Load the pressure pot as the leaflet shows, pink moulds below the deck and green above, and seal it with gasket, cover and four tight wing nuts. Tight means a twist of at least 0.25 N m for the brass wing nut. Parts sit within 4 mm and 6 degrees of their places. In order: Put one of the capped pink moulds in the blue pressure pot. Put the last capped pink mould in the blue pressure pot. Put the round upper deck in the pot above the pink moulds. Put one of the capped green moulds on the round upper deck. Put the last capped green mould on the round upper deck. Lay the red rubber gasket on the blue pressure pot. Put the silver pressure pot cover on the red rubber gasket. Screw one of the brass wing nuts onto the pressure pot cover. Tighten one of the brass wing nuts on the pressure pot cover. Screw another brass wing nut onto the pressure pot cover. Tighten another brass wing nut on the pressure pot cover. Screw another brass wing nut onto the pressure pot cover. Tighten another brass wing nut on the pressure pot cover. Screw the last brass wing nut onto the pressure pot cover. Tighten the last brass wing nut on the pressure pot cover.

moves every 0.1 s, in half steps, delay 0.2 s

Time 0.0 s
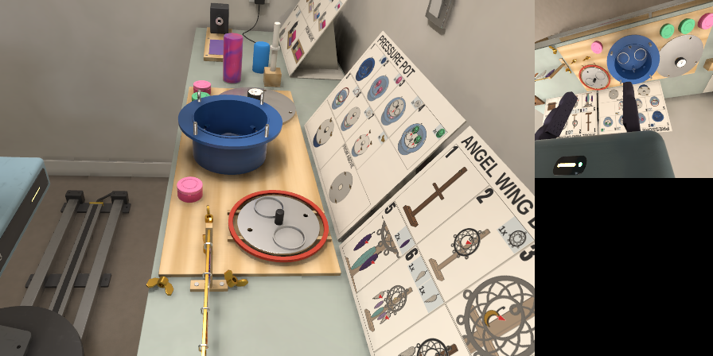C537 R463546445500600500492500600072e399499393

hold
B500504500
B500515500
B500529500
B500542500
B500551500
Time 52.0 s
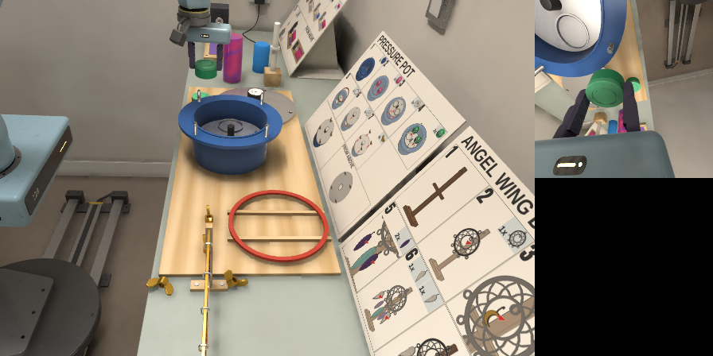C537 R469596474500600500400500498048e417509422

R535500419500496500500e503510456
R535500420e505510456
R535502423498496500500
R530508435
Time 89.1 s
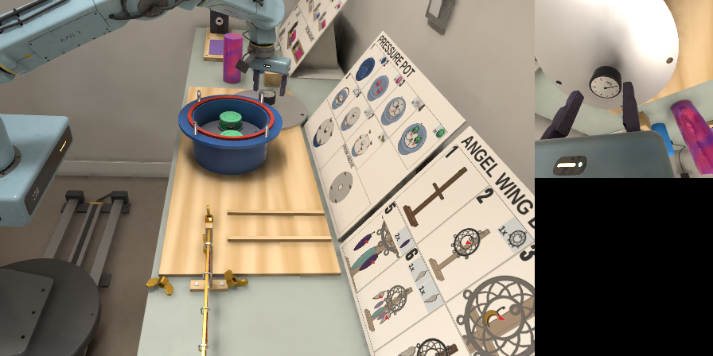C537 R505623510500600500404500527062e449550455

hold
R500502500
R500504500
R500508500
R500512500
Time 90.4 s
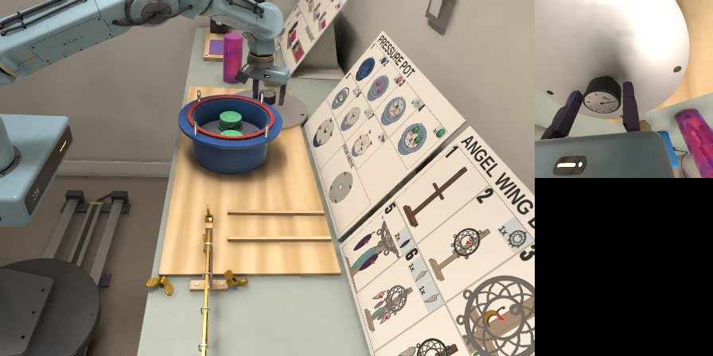C537 R505630510500600500404500527062e450553456

hold
hold
hold
hold
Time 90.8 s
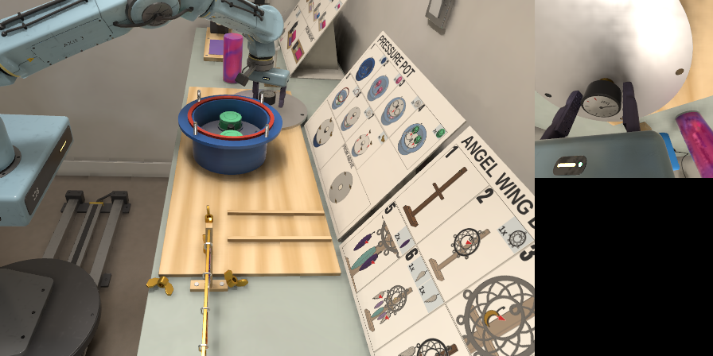C537 R505632510500600500404500527062e450554456

hold
R500500500500500500460
R500500500500500500460
R500500500500500500460
R500500500500500500460
R498500502500500500460
R498500502500500500490
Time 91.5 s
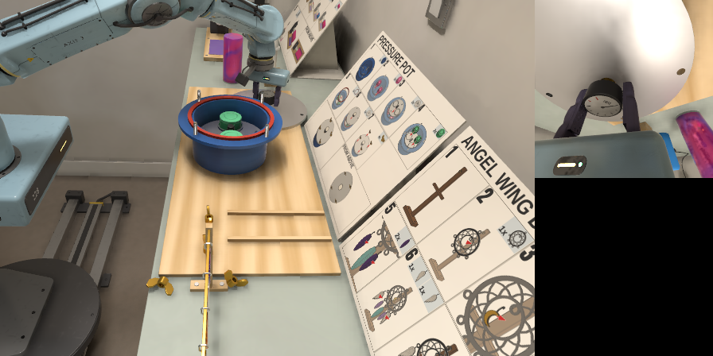C537 R506632510500600500404500527048e450554456

R498500502500500500490
R498500502500500500490
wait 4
R498496502
R496492502
R494480501
R492468501
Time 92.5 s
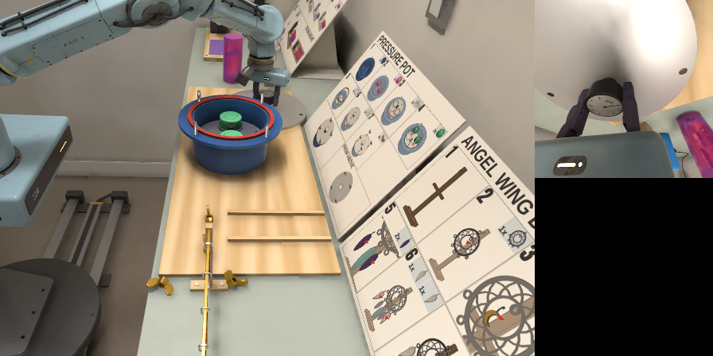C537 R506632509500600500404500527045e450554456

R494454499
R492442499
R492436499
R490436499
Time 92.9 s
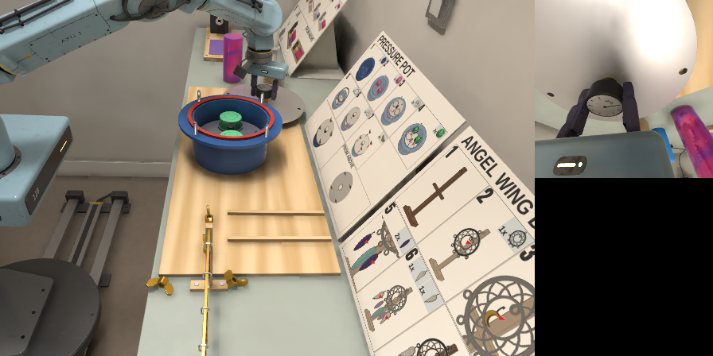C537 R504626510499600500404499527045e449551455

R490438499
R490434499
R490432501
R490430501e485474494
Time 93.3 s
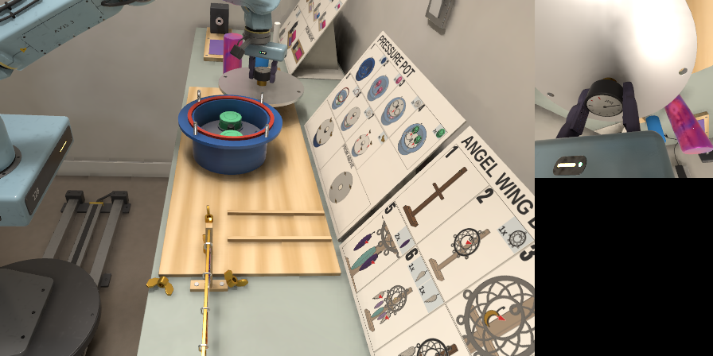C537 R502613509499600500404499527045e445543454

R490434499e485476492
R491436495e483472494
R488444484500502498500e481468488
R487454472500506498500e480464478
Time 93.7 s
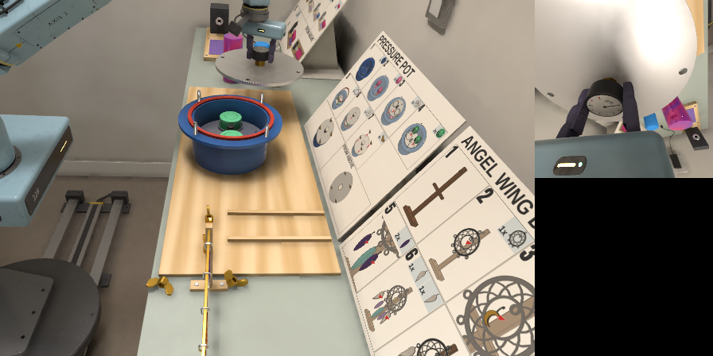C537 R500601509499600500404499527045e442538453

R487468458500510498500e480462467
R486476450500512498500
R485486438500514498500
R486492432500514498500
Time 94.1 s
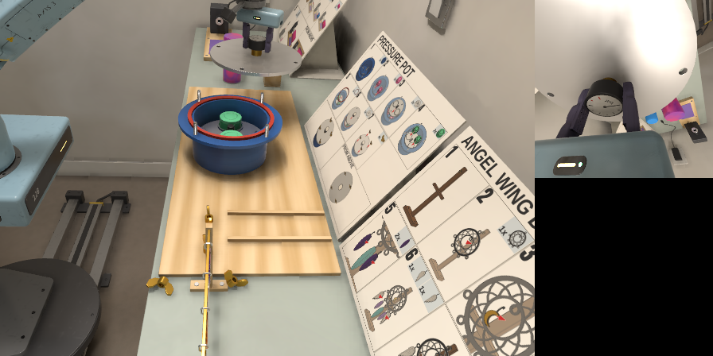C537 R497593504499600500405499531045e438531448

R484494430498516500500
R484490430498516500500
R484490428500516498500
R484492428500516498500
